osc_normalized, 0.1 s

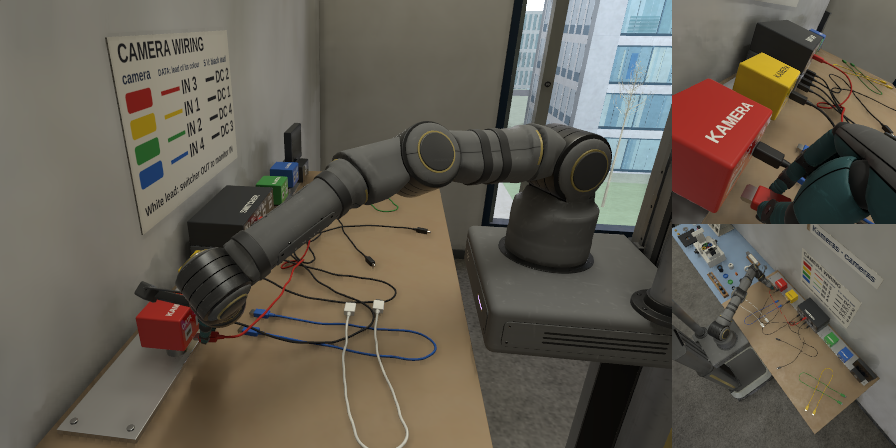R 581 211 65, 37 -7 -93, -8 -100 5, 2, tips 13 30 104, 13 50 106, 6 38 53. Base. Camera 315 740 495, 13 -90 -41, -99 -14 1

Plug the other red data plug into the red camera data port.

[0.001, -0.002, 0.005, -0.002, -0.028, -0.008, 1.00, 0.000, 0.000, 0.000, 0.000, 0.000, 0.000, 0.000, 0.000, 0.000, 0.000, 0.000, 0.000]
